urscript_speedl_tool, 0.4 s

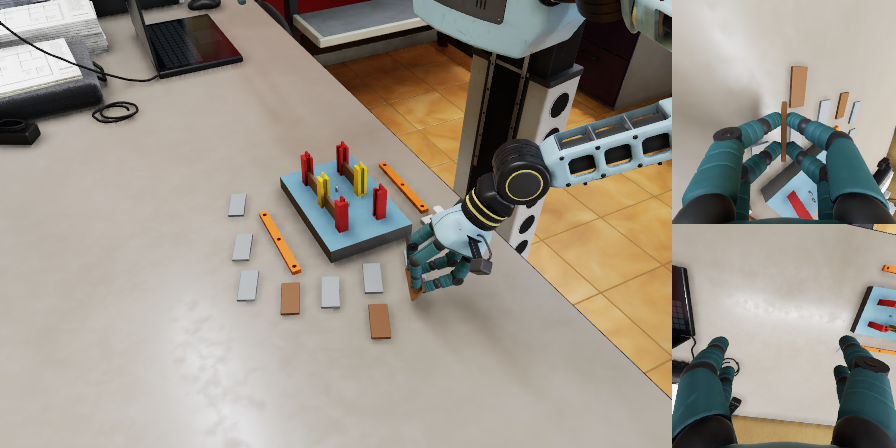R -210 367 1138, 0 100 0, 58 0 -82, 112, tips 19 -66 131, 19 66 131, -19 66 131, -19 -66 131. L 116 615 582, -52 85 -1, -85 -52 -5, 1, tips 19 8 130, 19 -9 130, -19 -8 131, -19 8 131. Camera 680, -1 66 75, 100 2 0

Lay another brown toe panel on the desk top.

speedl(in_tool([0.000, 0.001, 0.000, 0.00, 0.00, 0.00]), a=5) # right
rq_move(0) # right
set_thumb([0.000, 0.000, 0.000]) # right
set_index([0.000, 0.000, 0.000]) # right
set_middle([0.000, 0.000, 0.000]) # right
set_ring([0.000, 0.000, 0.000]) # right
speedl(in_tool([0.012, -0.041, 0.056, -0.08, -0.02, 0.04]), a=5) # left
rq_move(255) # left
set_thumb([0.000, 0.000, 0.000]) # left
set_index([0.000, 0.000, 0.000]) # left
set_middle([0.000, 0.000, 0.000]) # left
set_ring([0.000, 0.000, 0.000]) # left
